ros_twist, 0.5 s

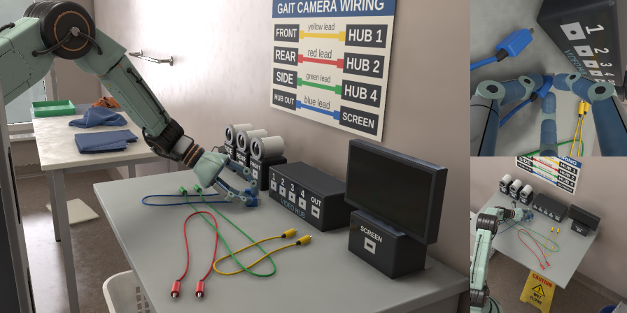R 665 66 27, 65 -52 -56, -13 -80 59, 15, tips 0 -16 146, 12 7 146, -13 8 147. Base. Camera 166 -791 427, 45 84 -29, 88 -47 0

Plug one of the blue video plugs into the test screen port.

twist: {linear: {x: 0.002, y: 0.003, z: -0.005}, angular: {x: 0.07, y: -0.04, z: 0.05}}
gripper: {position: 0.007}
thumb: {thumb_x: 0.000, thumb_y: 0.007, thumb_z: 0.000}
index: {index_x: -0.002, index_y: -0.002, index_z: 0.000}
middle: {middle_x: 0.003, middle_y: -0.002, middle_z: -0.001}
cmd_vel: {linear: {x: 0.000, y: 0.000}, angular: {z: 0.000}}
